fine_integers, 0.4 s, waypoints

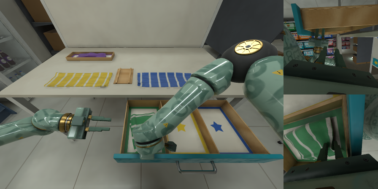R 377 -18 720, 21 0 -98, -98 0 -21, 20. L 418 139 829, 7 -97 -23, 96 0 29, 26. Base. Head 0 46. Camera 234 0 1191, 70 0 -72, 0 -100 0
37736,-1791,72000,-21126,21134,-2207,2031,41833,13878,82914,14806,11667,-8421,2572,0,0,0,-7,7971

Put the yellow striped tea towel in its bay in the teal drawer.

38341,-2950,79721,-21793,21067,-1725,2531,41817,13891,82923,14813,11659,-8405,2572,4,18,0,-6,7969
